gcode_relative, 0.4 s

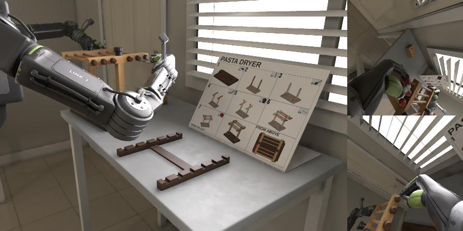R 575 25 252, -10 99 0, 99 10 -1, 0, tips 15 46 123, 23 51 126, 5 49 124, -10 43 56, -22 42 51. L 534 392 257, 12 -99 -2, -49 -8 87, 13, tips 15 -33 123, 24 -61 124, 6 -61 125, -10 -43 56, -22 -42 51. Base. Camera 0 -910 401, 55 77 -33, 81 -58 0

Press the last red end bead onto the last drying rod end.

T1 G91 G1 X-0.2 Y-0.9 Z0.1
T2 G91 G1 X1.4 Y-4.8 Z-0.9 A-0.3 B0.0 C0.1 S0.0
